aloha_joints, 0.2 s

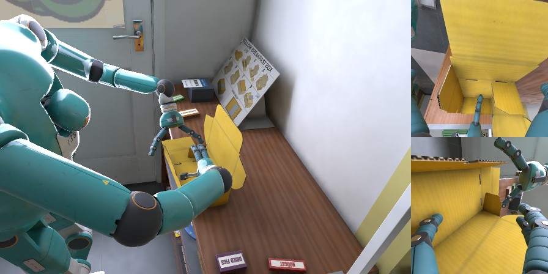R joints 68 43 -79 73 140 -41 -88, 508 -12 834, 0 82 -58, -7 57 82, 124, tips 0 -70 145, 12 71 147, -12 70 147. L joints 34 44 -33 93 79 -65 -139, 461 143 786, 13 -60 -79, 98 20 0, 126, tips 0 100 128, 12 -99 131, -12 -99 130. Torso joints 486. Base. Camera 302 -723 1533, 23 76 -61, 97 -23 8
[0.591, 0.770, -0.576, 1.619, 1.373, -1.136, -2.433, 1.00, 0.000, 0.100, 0.128, 0.012, -0.099, 0.131, -0.012, -0.099, 0.130, 1.193, 0.745, -1.386, 1.266, 2.438, -0.708, -1.528, 0.98, 0.000, -0.070, 0.145, 0.012, 0.071, 0.147, -0.012, 0.070, 0.147, 0.486, 0.000, 0.000, 0.000]

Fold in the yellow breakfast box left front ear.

[0.640, 0.753, -0.553, 1.511, 1.358, -1.109, -2.394, 1.00, 0.000, 0.099, 0.128, 0.012, -0.100, 0.130, -0.012, -0.100, 0.130, 1.167, 0.735, -1.372, 1.242, 2.442, -0.719, -1.567, 1.00, 0.000, -0.094, 0.134, 0.012, 0.071, 0.146, -0.012, 0.070, 0.147, 0.485, 0.000, 0.000, 0.000]
